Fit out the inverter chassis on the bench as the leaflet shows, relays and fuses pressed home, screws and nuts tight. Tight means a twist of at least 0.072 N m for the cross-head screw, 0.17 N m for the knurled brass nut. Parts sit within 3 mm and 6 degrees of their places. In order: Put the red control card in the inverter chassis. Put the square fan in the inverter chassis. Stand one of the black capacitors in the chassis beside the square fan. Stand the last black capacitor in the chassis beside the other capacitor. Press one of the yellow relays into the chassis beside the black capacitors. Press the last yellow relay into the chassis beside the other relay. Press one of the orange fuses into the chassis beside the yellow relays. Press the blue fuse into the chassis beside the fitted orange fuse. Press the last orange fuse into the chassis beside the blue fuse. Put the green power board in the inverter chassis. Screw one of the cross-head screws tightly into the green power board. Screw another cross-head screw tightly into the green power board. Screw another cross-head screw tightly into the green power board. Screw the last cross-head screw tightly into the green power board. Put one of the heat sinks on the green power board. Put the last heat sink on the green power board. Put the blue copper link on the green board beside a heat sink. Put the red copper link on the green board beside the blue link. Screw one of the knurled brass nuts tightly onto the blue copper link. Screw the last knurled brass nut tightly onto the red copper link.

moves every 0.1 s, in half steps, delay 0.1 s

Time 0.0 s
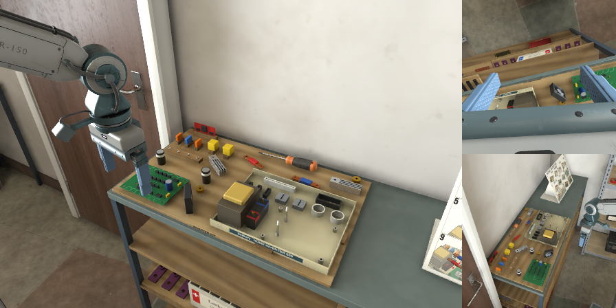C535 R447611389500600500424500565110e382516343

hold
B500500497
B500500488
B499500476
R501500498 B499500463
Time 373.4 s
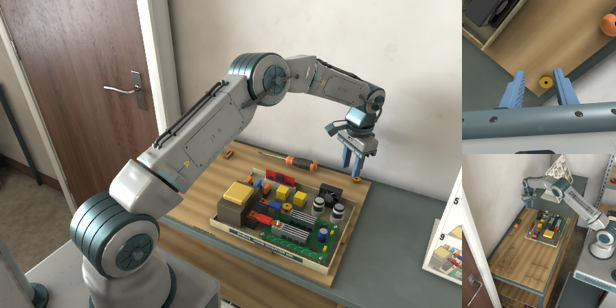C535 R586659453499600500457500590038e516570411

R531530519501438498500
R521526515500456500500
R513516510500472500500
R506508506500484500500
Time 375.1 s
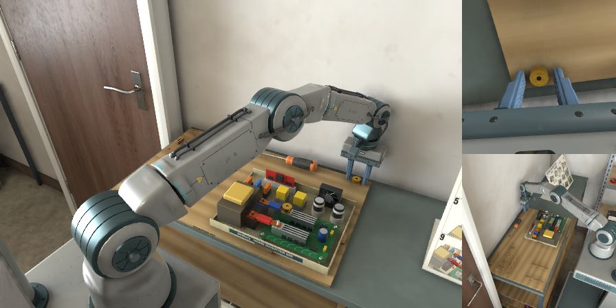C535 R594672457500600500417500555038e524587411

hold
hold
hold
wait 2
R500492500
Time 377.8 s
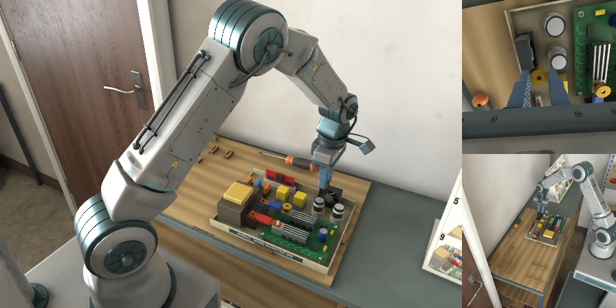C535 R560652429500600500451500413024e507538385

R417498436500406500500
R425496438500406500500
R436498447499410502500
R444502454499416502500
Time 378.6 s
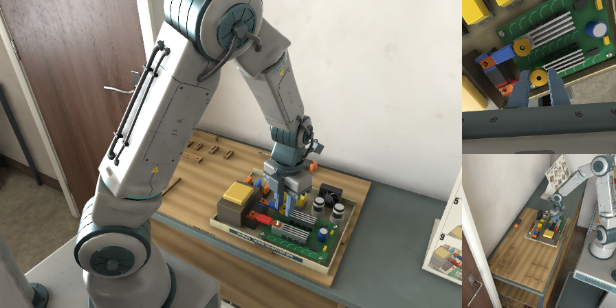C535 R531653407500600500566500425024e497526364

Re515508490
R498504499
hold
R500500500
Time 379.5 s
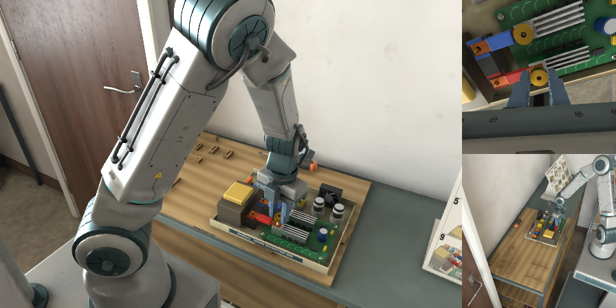C535 R529657406500600500572500431024e500527361

R497502501e509504494
R497504501e510506492
R500506500e511506493
R499506502e510506495
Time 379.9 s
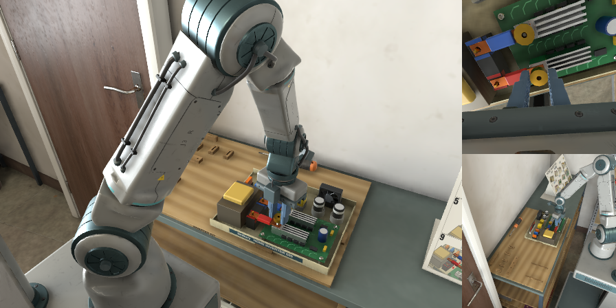C535 R529658406500600500572500431024e502529360

Re507504497
R500500500
hold
hold
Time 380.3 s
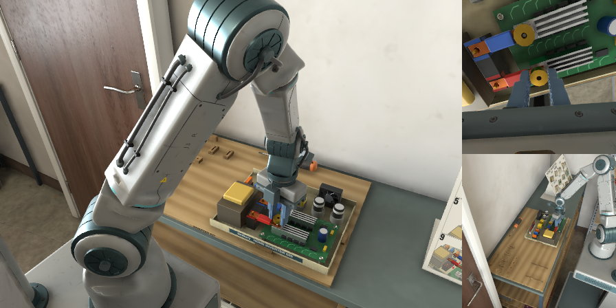C535 R529659406500600500572500431024e504529359

R500506500
R500510500
R499508502
hold
hold
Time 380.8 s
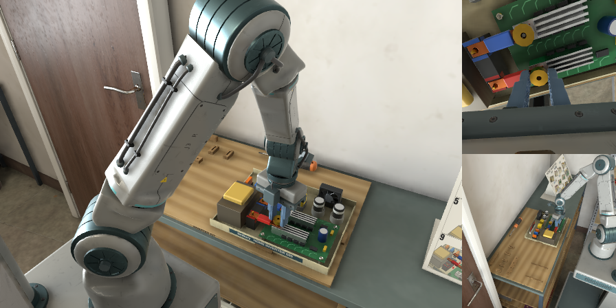C535 R529659406500600499572500431024e504530359

R499506502500550500500
R499506502500600500500
R499506502500620500500
R499506502500620500500
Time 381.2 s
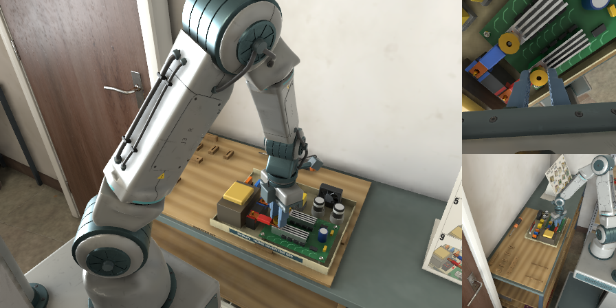C535 R529659405500600500534500406024e502529362

R499506502498620499500
R499506502498622499500
R499506502500622500500
R499506502500620500500
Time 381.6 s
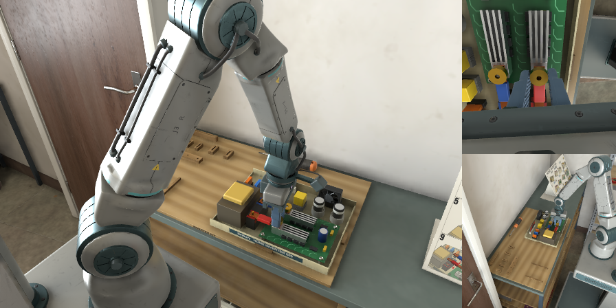C535 R528659405500600500448500415024e497527369

R500506500500620500500
R500506500500622500500
R500506500500622500500
R500506500500622500500
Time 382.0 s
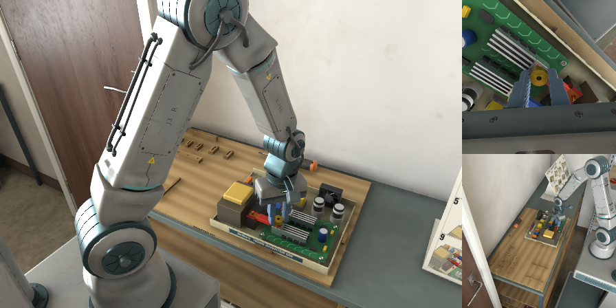C535 R528659405500600500400500498024e492526377

R500506500499622502500
R500506500500622500500
R500506500500620500500
R500506500500620500500
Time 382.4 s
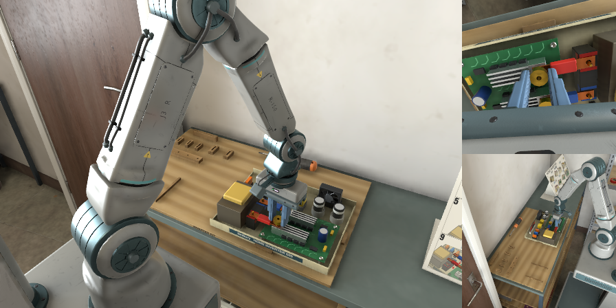C535 R528659405500600500428500569024e489526381

R500506500500622500500
R500506500500622500500
R500506500499622502500
R500506500499622502500
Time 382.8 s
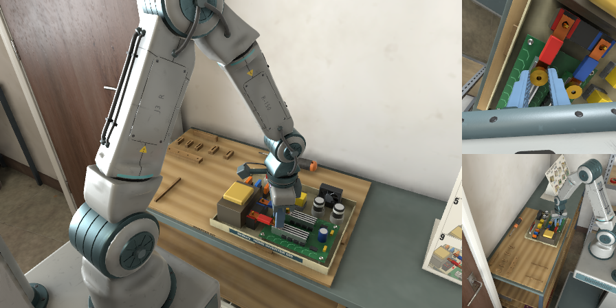C535 R528660406500600500520500598024e483527389

R500506500500620500500
R500506500498620499500
R500506500498622499500
R500506500498622499500
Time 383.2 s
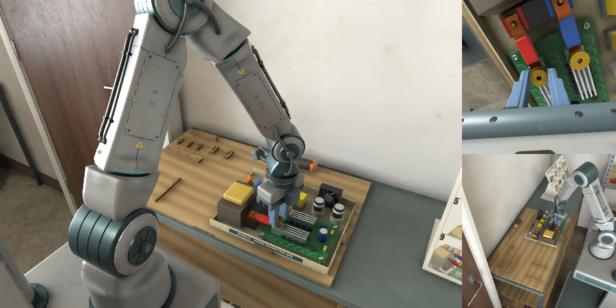C535 R528660406500600500583500556024e480528394

R500506500500622500500
R500506500500622500500
R500506500500620500500
R500506500497620501500
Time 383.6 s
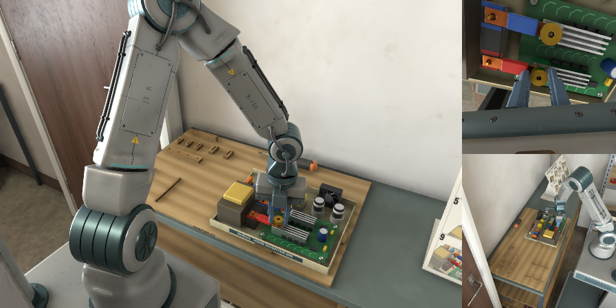C535 R529660406500600500595500470024e475531402

R500508500497622501500
R500506500500614500500
R500506500500572500500
hold
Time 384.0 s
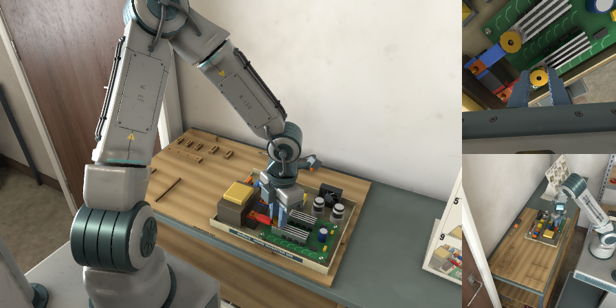C535 R529660405500600500543500410024e469536411

R500506500500506500500
hold
hold
R500506500500500500514
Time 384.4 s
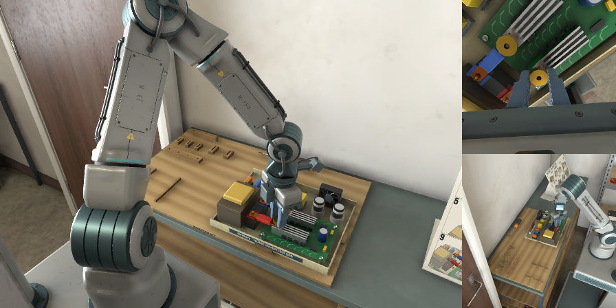C535 R529660405500600500538500407024e469536412

R500506500500500500510
hold
hold
R500500500500492500500
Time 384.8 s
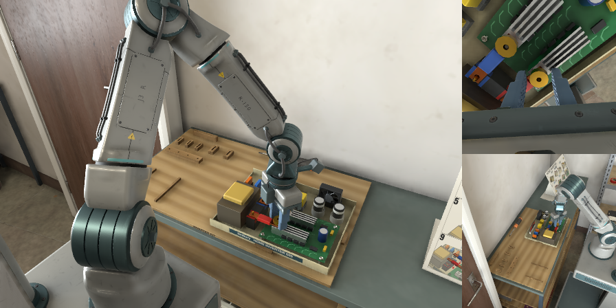C535 R529660405500600500538500407034e469537412

R500498500500450500500
R500496500500406500500
R501496498500384500500
R503498499500380500500
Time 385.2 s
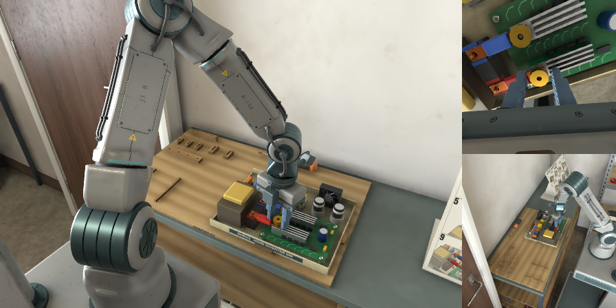C535 R529660406500600499583500444034e472533406

R502498501500380500500
R502500501502382501500
R500500500502382501500
R500500500500380500500
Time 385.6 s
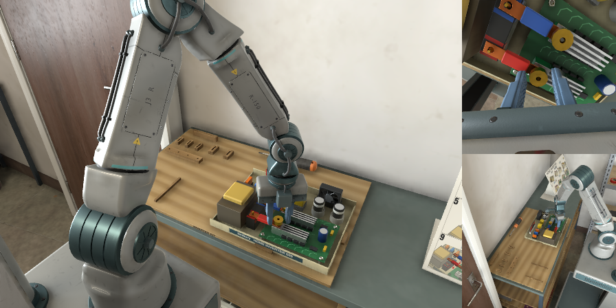C535 R529660406500600500596500529034e478529398

R500498500500380500500
R500500500502382501500
R500500500502382501500
R498500499500382500500
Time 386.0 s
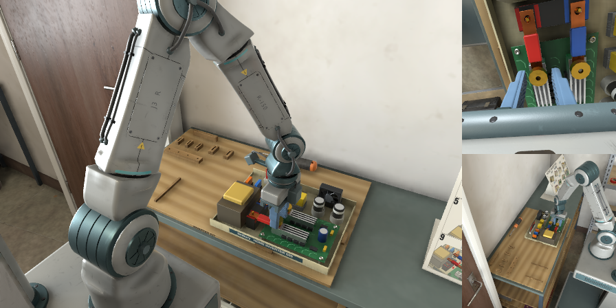C535 R528660406500600500548500588034e482528392

R500500500500380500500
R500500500500380500500
R500500500500382500500
R500500500500382500500
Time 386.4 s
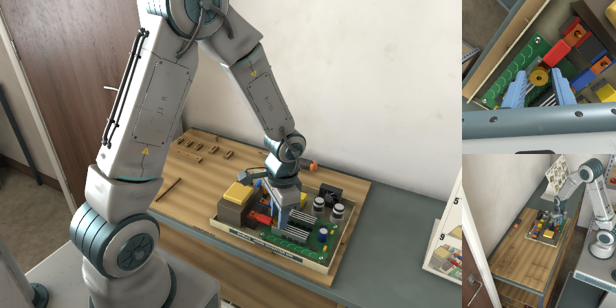C535 R528660406500600500461500592034e486526386

R500500500500380500500
R501500498500380500500
R500500500499382502500
R502500501499382502500
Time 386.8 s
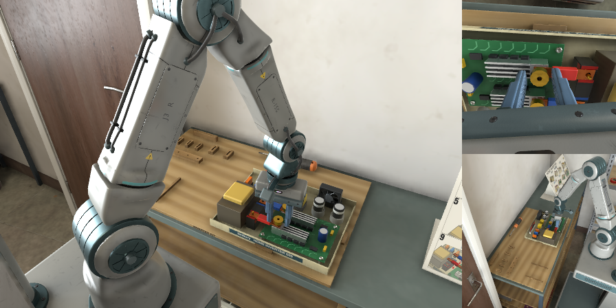C535 R528660405500600500404500527034e490526379

R502500501502382501500
R498500499502382501500
R498500499500380500500
R500500500500380500500
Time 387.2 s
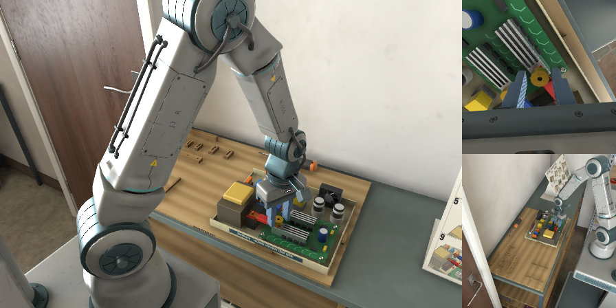C535 R528660405499600500418499442034e495526373

R500500500502382501500
R500500500502382501500e517506475
R500500500500380500500
R500500500500380500500
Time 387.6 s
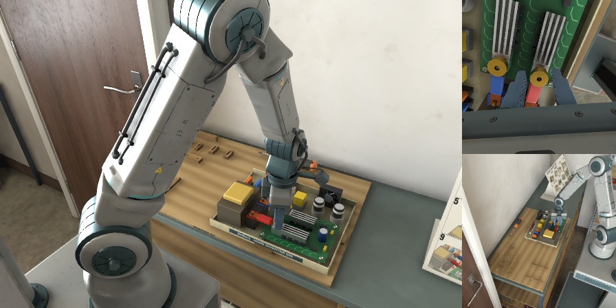C535 R529660405500600499505499400034e500528366

R498500499502382501500
R500500500502390501500
R500502500500430500500
hold
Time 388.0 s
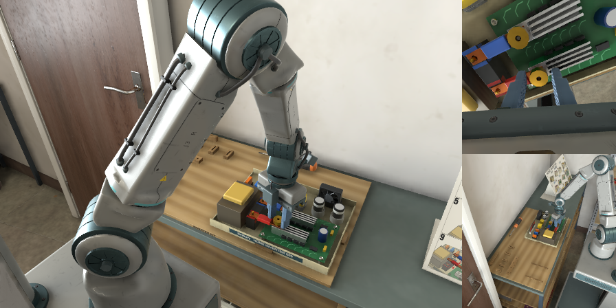C535 R529660406500600499569500428034e504529361

hold
hold
R500500500500500500466
hold
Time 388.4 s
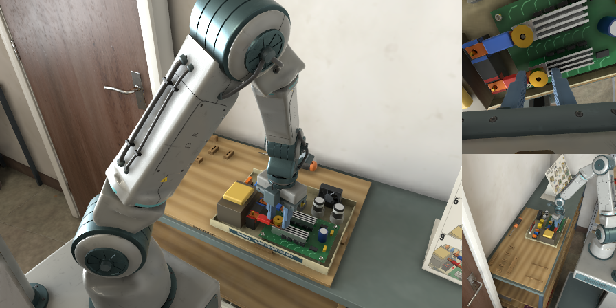C535 R529660406500600499572500431031e504530360

hold
hold
R500500500500526500500
R500500500500574500500
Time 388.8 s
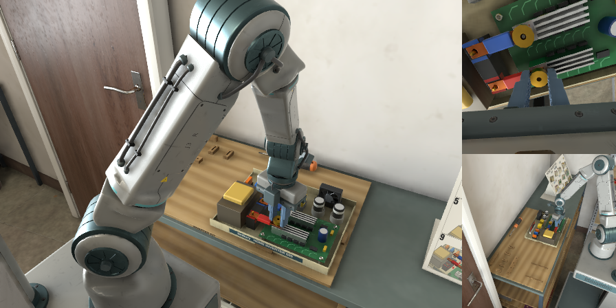C535 R529660406500600499571500429022e504530360

R500500500500608500500
R500498500500618500500
R498498499498620499500
R500498500498620499500
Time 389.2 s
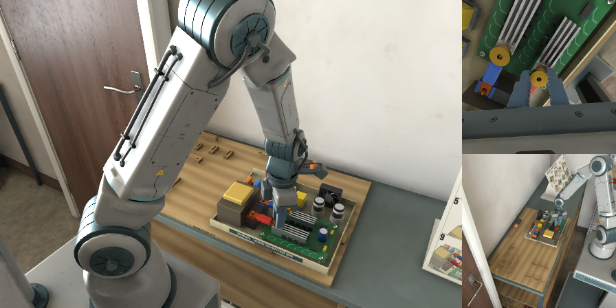C535 R529660405499600500500500400022e500528365

R500498500500620500500
R500498500498618499500
R500498500498618499500
R500498500500620500500
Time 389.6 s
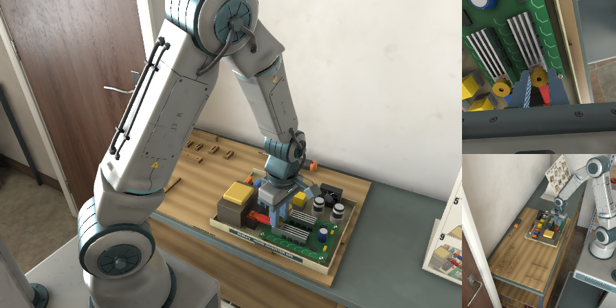C535 R528660405499600500422499437022e496527372

R500498500500620500500
R502498501500618500500
R500498500500618500500
R500498500500620500500
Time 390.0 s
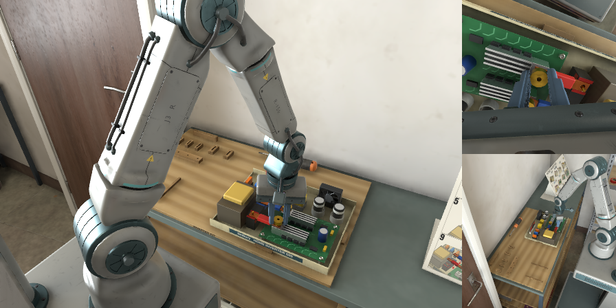C535 R528660405499600500402499521022e491526378

R500498500499620502500
R502498501499620502500
R502496501498620499500
R502496501498618499500
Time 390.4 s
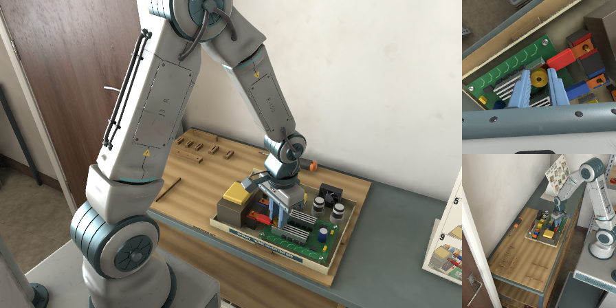C535 R527660406499600500466500594022e486526385

R503496499500618500500
R503496499500620500500
R503496499498620499500
R500496500498618499500
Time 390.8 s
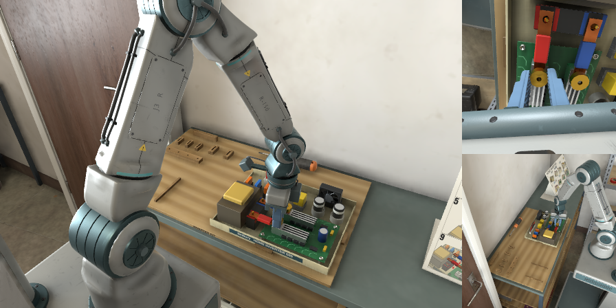C535 R528660406499600501542500591022e483527390

R500496500498618499500
R500496500498620499500
R501496498498620499500
R501498498498620499500
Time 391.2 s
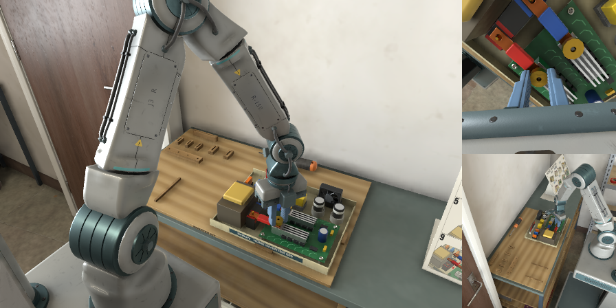C535 R528660406500600500597500524022e478529397

R501498498498620499500
R501498498498618499500
R501498498498618499500
R500496500498620499500
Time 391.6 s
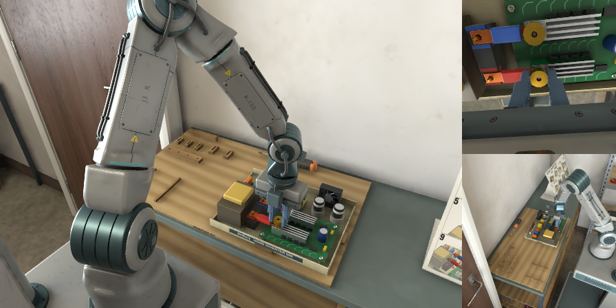C535 R529660406500600500573500431022e472534408

R500496500500592500500
R500496500500544500500
R500496500500512500500
hold
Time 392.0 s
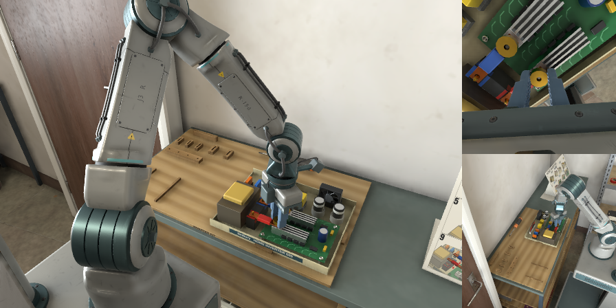C535 R529660405500600500538500407022e469537412

hold
R500496500500498500515
R500496500500498500511
hold
R498500499
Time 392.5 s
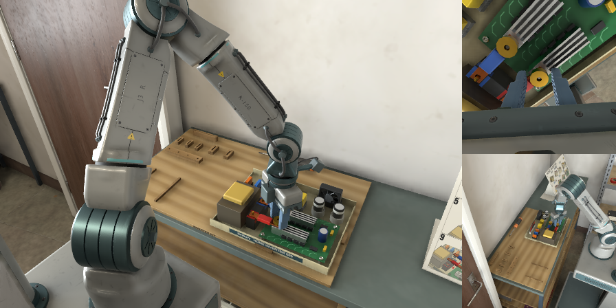C535 R529660406500600500538500408033e469536412

R498502499500474500500
R499502497500426500500
R501500498500394500500
R501500498500382500500
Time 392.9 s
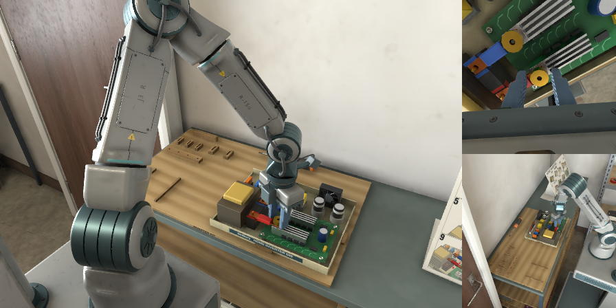C535 R529660406500600500560500420033e470535409

R500500500500380500500
R500498500500380500500
R502498501500380500500
R500498500500382500500
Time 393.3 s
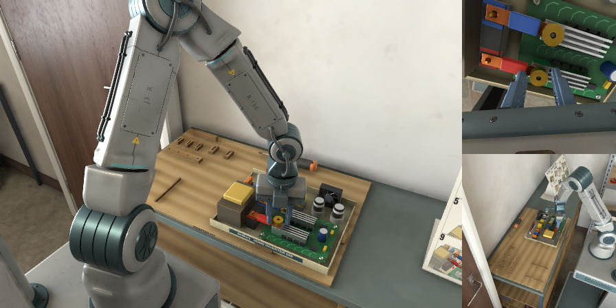C535 R529660406500600500600500496033e476530401

R500500500500382500500
R498500499501380503500
R500498500501380503500
R500498500500382500500
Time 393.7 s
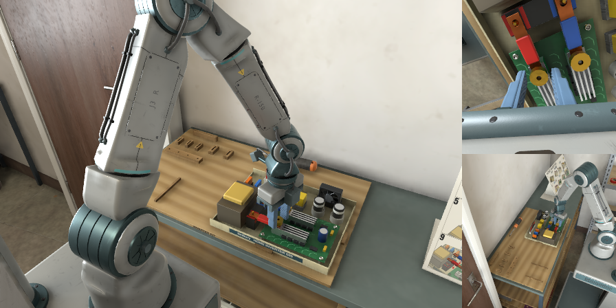C535 R528660406500600500566500576033e481528393

R498500499500382500500
R499502502500382500500
R500500500502382501500
R500500500502380501500
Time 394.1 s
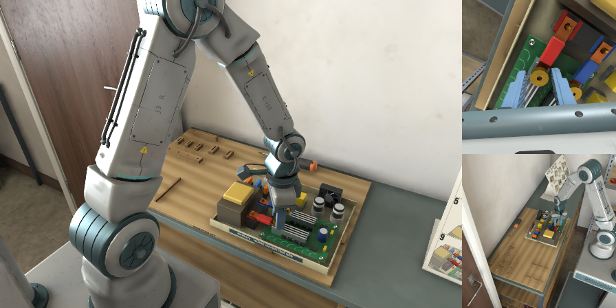C535 R528660406500600500483500598033e485527386

R500500500500380500500
R500500500500382500500
R500500500500382500500
R501500498500380500500
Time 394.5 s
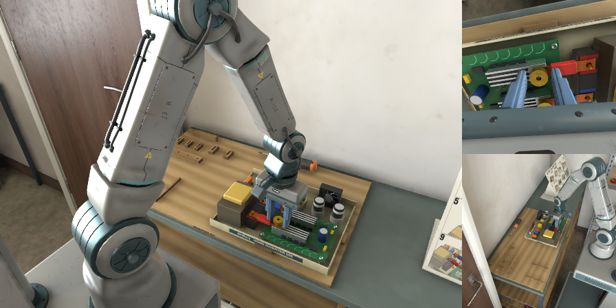C535 R527660405499600500412499548033e490526380

R500500500500380500500
R500500500500382500500
R500500500502382501500
R500500500502382501500
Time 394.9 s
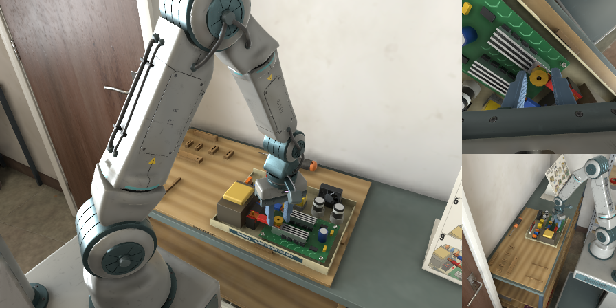C535 R528660405500600499408500462033e494526374

R500500500500380500500e518504478
R500500500500380500500
R500500500500382500500
R502500501500382500500
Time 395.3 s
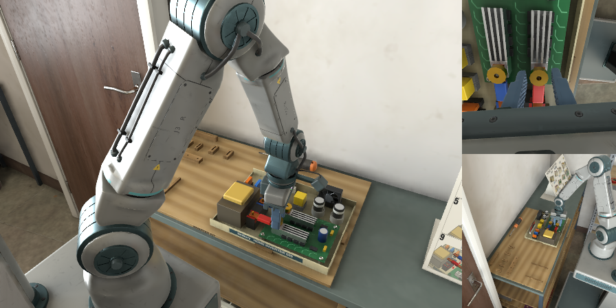C535 R528660405500600499472499404033e498527368

R500500500500380500500
R500500500502380501500
R500500500502408501500
R500500500500456500500
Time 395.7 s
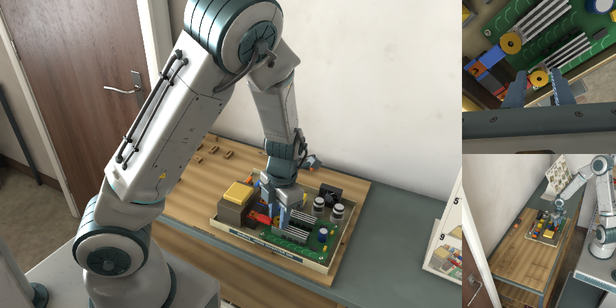C535 R529660406500600499558500418033e503529361

hold
hold
hold
R502500501500500500467
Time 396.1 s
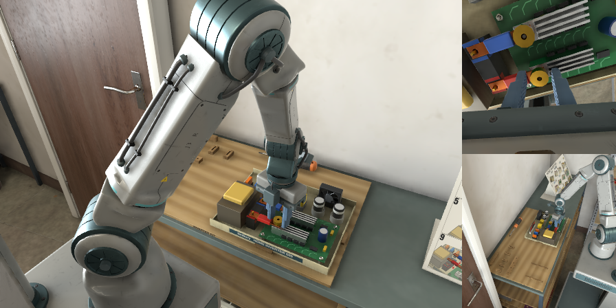C535 R529660406500600499572499431033e505530360

hold
R500500500
hold
R498500499500528500500
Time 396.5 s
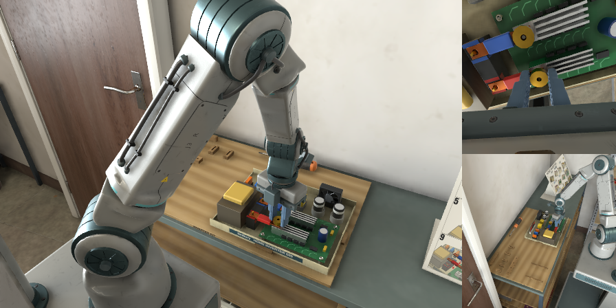C535 R529660406500600499572499431024e505530360

R498500499500574500500
R498500499500608500500
R498500499500618500500
R498500499500620500500
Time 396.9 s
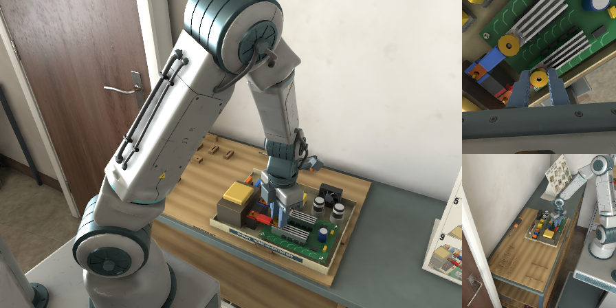C535 R529660405500600499533499406024e502528363

R498500499500620500500
R497500501500620500500
R497500501500620500500
R499500502500620500500
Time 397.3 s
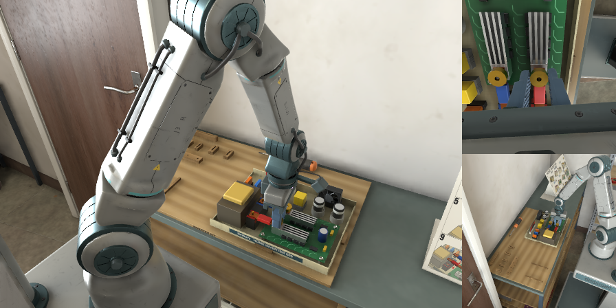C535 R529660405500600500447499415024e497527370

R499500502500620500500
R499500502500620500500
R501498503500618500500
R501498503500618500500
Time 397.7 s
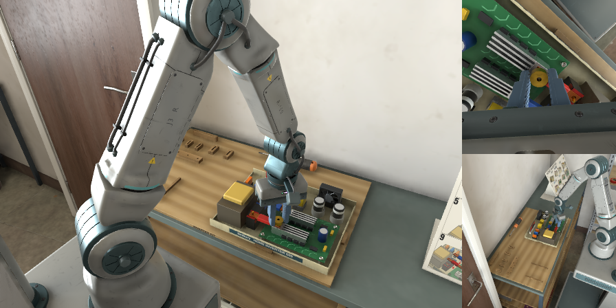C535 R528660405499600500401499488024e493526376

R501498503500620500500
R501498503500620500500
R502498501500620500500
R503498502500620500500
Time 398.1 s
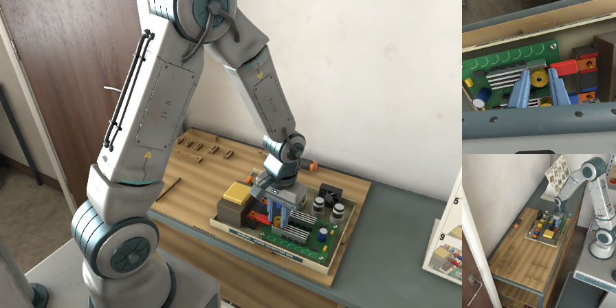C535 R527660405500600500428499570024e488526382

R503498502500620500500
R503498502500620500500
R504498500498620499500
R504498500498620499500
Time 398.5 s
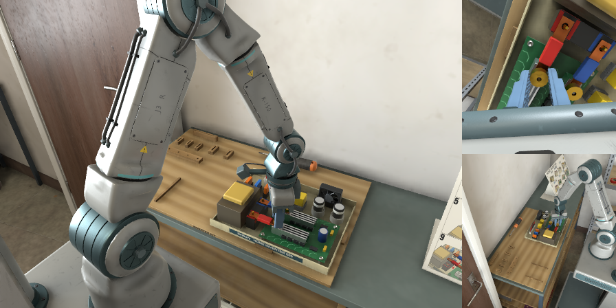C535 R527660406499600501510499600024e484527388

R503498499498618499500
R503498499498618499500
R503498499498620499500
R501498498498620499500
